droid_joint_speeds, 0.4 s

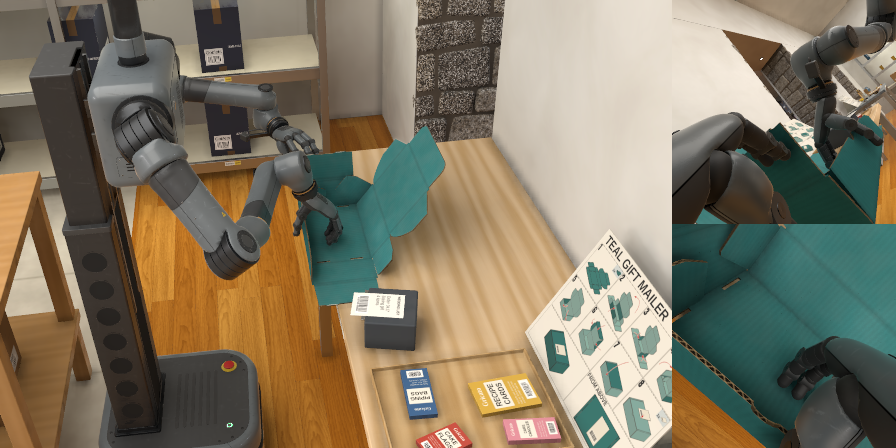R joints 31 38 -68 117 23 -83 72, 423 -20 829, -29 -1 -96, 95 12 -29, 68, tips 17 2 123, 27 88 124, 6 87 124, -16 83 121. L joints -22 51 0 115 133 -50 -91, 408 202 899, 32 -64 -70, -31 62 -72, 88, tips 17 7 123, 28 -94 127, 6 -100 125, -17 -99 121. Torso joints 701. Base. Camera 320 -1680 2021, 8 81 -57, 99 -12 -3

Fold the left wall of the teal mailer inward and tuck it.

[0.00, 0.00, 0.00, 0.00, 0.00, 0.00, 0.00, 0.28, 0.000, 0.000, 0.000, 0.000, 0.000, 0.000, 0.000, 0.000, 0.000, 0.000, 0.000, 0.000, -0.03, 0.07, -0.12, 0.27, -0.18, 0.32, 0.19, 0.21, 0.000, -0.013, 0.001, -0.001, 0.015, 0.001, 0.000, 0.016, 0.000, 0.001, 0.013, 0.000, -0.001, 0.000, 0.000, 0.000]
